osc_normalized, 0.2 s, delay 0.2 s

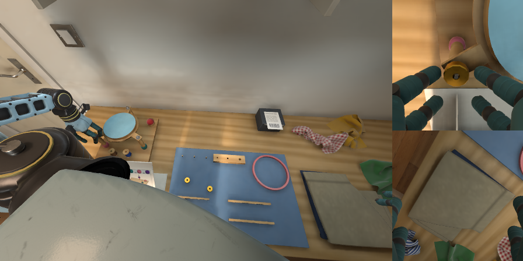R 378 -439 283, 0 0 -100, 50 87 0, 112, tips 19 -66 131, 19 66 131, -19 66 131, -19 -66 131. L 180 600 140, -8 -4 -100, 41 -91 0, 33, tips 19 24 131, 19 -25 131, -19 -24 131, -19 24 131. Base. Head 29 57. Camera 112 34 714, 47 26 -84, 48 -88 0

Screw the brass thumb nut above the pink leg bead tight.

[0.000, 0.000, 0.000, 0.000, 0.000, 0.000, -1.00, 0.000, 0.000, 0.000, 0.000, 0.000, 0.000, 0.000, 0.000, 0.000, 0.000, 0.000, 0.000, 0.000, 0.000, 0.000, 0.000, 0.000, 0.000, 0.60, 0.000, -0.012, 0.000, 0.000, 0.018, 0.000, 0.000, 0.017, 0.000, 0.000, -0.017, 0.000, 0.000, 0.000, 0.000, 0.000, 0.000]
